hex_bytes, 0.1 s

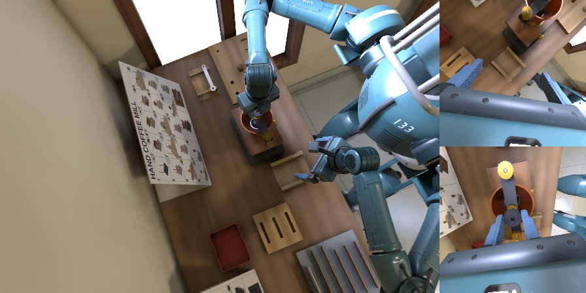R 26 1010 435, 0 100 0, 89 0 45, 33. L 168 1003 279, -41 87 27, 55 0 84, 110. Base. Camera 1241, -8 95 31, 100 9 0

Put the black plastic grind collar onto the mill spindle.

802800818800800800C15800800800800800800000800800800
